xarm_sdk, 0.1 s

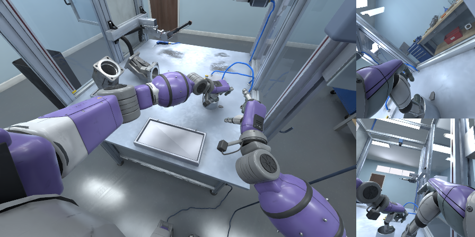R 458 -55 195, 78 34 -52, 61 -25 75, 72, tips 15 -12 123, 16 104 124, 6 44 77, -10 39 73. L 637 -8 70, 39 -14 -91, -57 74 -36, 23, tips 16 -21 107, 17 -73 108, 6 -43 74, -10 -40 66. Camera 74 25 531, 60 21 -77, 33 -94 0
right.set_servo_cartesian([458.1, -55.5, 195.1, 124.8, -24.1, 98.0])
right.set_gripper_position(633)
right.move_thumb(15.1, -12.2, 123.0)
right.move_index(15.8, 104.4, 124.2)
right.move_middle(5.8, 44.3, 77.5)
right.move_ring(-10.2, 39.4, 73.4)
left.set_servo_cartesian([636.7, -8.3, 70.3, -158.5, 12.2, -137.6])
left.set_gripper_position(202)
left.move_thumb(16.3, -20.5, 106.6)
left.move_index(16.6, -73.3, 107.7)
left.move_middle(6.2, -43.4, 74.1)
left.move_ring(-9.7, -40.4, 65.8)

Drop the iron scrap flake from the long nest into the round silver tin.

right.set_gripper_position(632)
right.move_thumb(14.9, -11.9, 123.1)
right.move_index(15.5, 105.6, 124.0)
right.move_middle(6.2, 43.3, 74.4)
right.move_ring(-10.2, 40.0, 67.1)
left.set_servo_cartesian([636.7, -8.4, 70.3, -158.5, 12.2, -137.6])
left.set_gripper_position(201)
left.move_thumb(16.7, -20.2, 106.3)
left.move_index(16.5, -73.8, 107.5)
left.move_middle(6.2, -43.2, 73.9)
left.move_ring(-9.7, -40.4, 65.9)
